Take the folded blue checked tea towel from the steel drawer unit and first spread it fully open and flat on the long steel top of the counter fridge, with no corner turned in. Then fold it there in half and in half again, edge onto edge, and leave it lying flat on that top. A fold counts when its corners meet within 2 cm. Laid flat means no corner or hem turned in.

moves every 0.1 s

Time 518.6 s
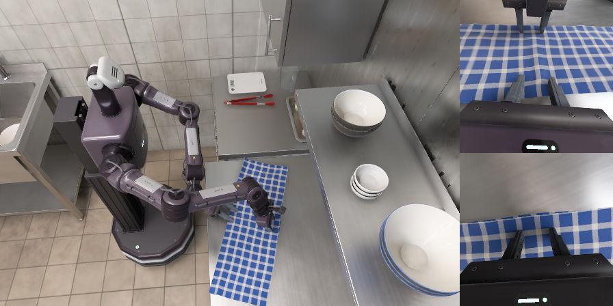C554 R543828392534594491475500403044e452740374 L503826403579552467462500408041e451768504

R498505500500500501495 L499504501501500501495
hold
hold
hold
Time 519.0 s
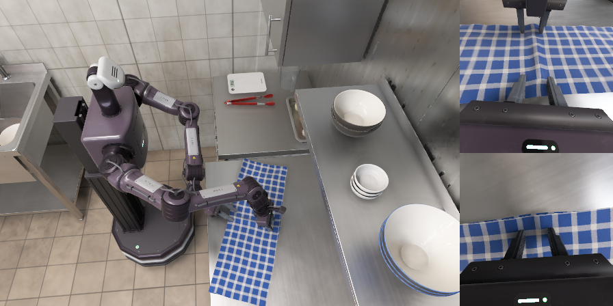C554 R543828392534594491475500403040e452740375 L503826403579552468462500407036e451768504

hold
hold
R498505500500500500495 L499504501500501501495
hold
L499504501501500501500
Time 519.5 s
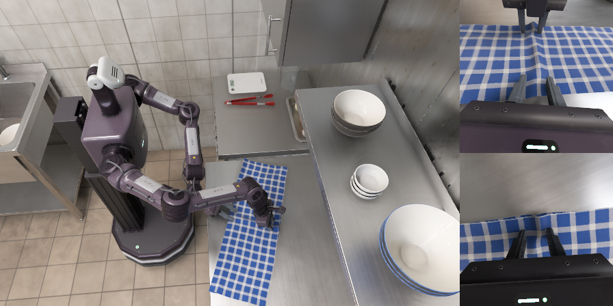C554 R543828392534594491475500403035e452740374 L503826403579552467462500408032e451768504

hold
R498505500500500501495 L499504500501500501495
hold
R498505501500500501495 L499504501500500502495
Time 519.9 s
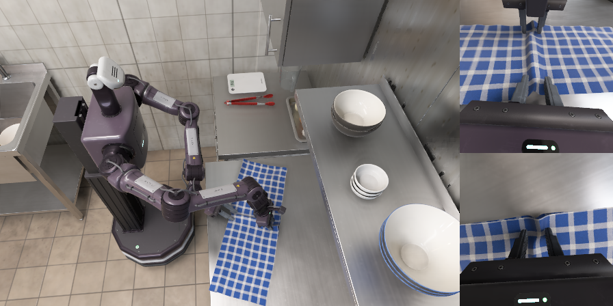C554 R543828392534594491475500403026e452740374 L503826403579552467462500408022e451768503

hold
R499505500500500501496 L499504501501501501495
hold
R498505500500500500494 L499504501501500501494
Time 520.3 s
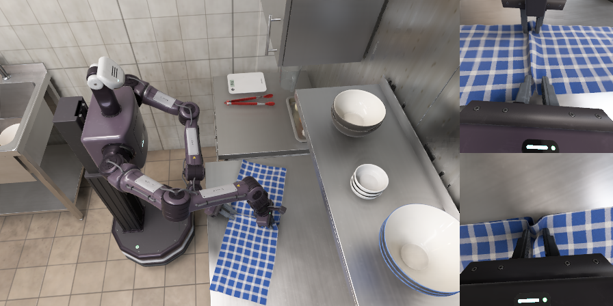C554 R543828392534594491475500403017e452740375 L503826403579552467462500408012e451768504

hold
R498505500500500500496 L498504501501500501494
L498504501500500501494
hold
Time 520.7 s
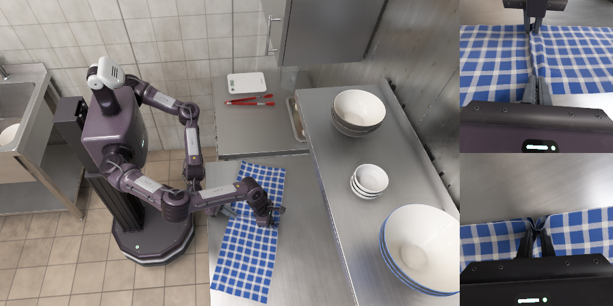C554 R543828393534594491475500403013e452740374 L503826403579552468462500407003e451768504

hold
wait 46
R499505500500500501493
R499505500500500501493
R498505500500500501493
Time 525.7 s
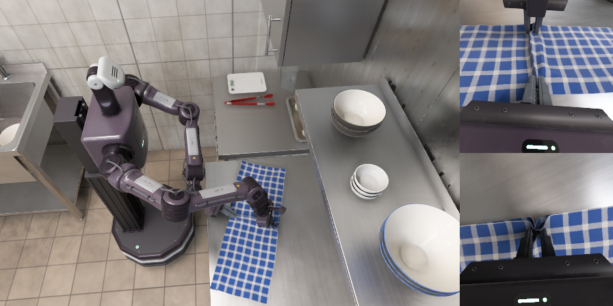C554 R543828393534594492475500403013e452740374 L503826403579552468462500407003e451768504

hold
hold
hold
hold
hold
hold
hold
hold
hold
hold
hold
hold
hold
hold
hold
hold
hold
hold
R499505500
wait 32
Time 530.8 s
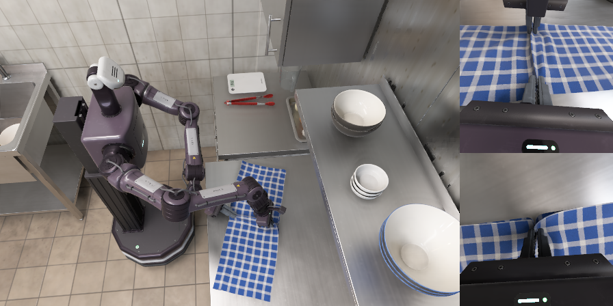C554 R543828393534594492475500403005e452740375 L503826403579552468462500407003e451768504

R501487502503500499500 L501486503500502503500
R504469504507501498500e495487496 L503468506498503504500
R506457505508502498500 L505458508496502503500
R504454506508502497500 L504457509497502502500
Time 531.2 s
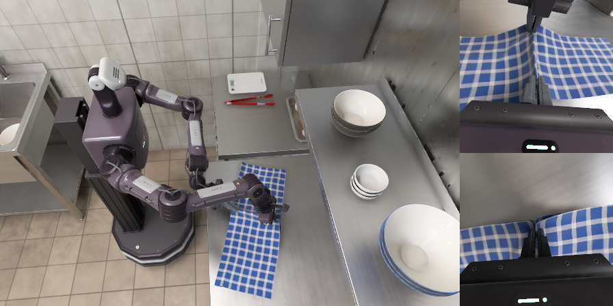C554 R545815394535593500473510404004e450736373 L505813405576554463459495409003e454765510

R505454506510503496500 L505456509498503501500
R506456506511504496500 L507457510498505501500
R507456506512505496500 L510457512498506501500
R509455507513506495500 L512456515499506501500
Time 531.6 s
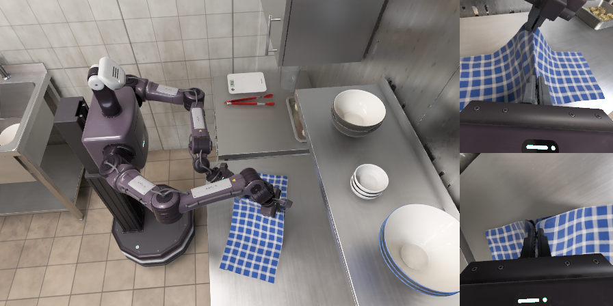C554 R548795396542590514468529410004e446731370 L509794410572554456453492412003e457759518

R509454507513507494500 L513455517500506500500
R509455508513508494500 L514455517501507499500
R509456509513508494500 L515456518502508499500
R510457510512508494500 L516457520504508498500
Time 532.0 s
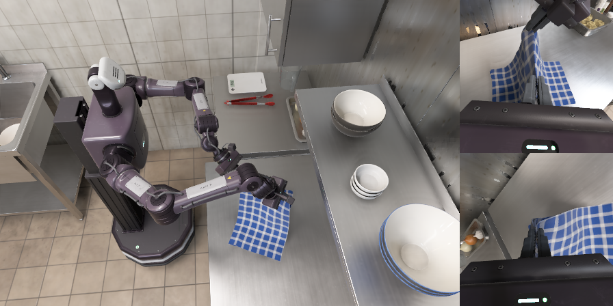C554 R553775400552582525462549422004e444729368 L516774417567554449443494418003e458750526

R511459511511508494500 L517459522505509497500
R511460512510508493500e500493503 L518460523506509496500
R511461513510509493500 L520461525507509495500
R511463515509510494500 L520463526508510495500
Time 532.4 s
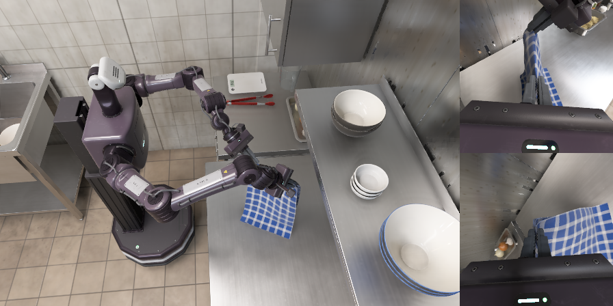C554 R558760404562573530458562434004e443726368 L524759426564555446433505426003e457740533

R513468516508510494500 L522468527508510495500
R514473518507509494500 L523473528507510494500
R514479519506509495500 L524479529507510493500
R515483521505509496500 L524483530508510493500
